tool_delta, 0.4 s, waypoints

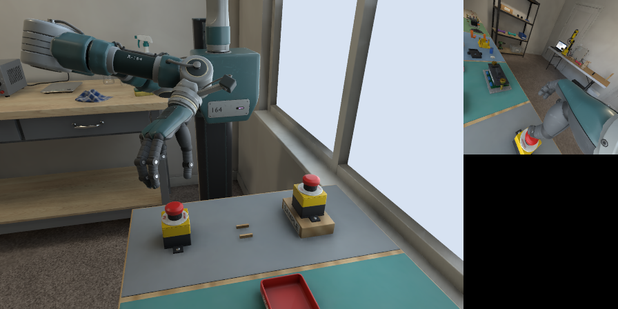R -117 288 500, 6 94 -34, -61 -24 -75, 70, tips 15 5 124, 24 90 126, 7 89 126, -10 41 64, -22 40 57. Base. Camera 465, 0 44 90, 100 0 0

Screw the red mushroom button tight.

R512511483491511500501t500500500i500499500m500500500r500500502l500500502 B500500500
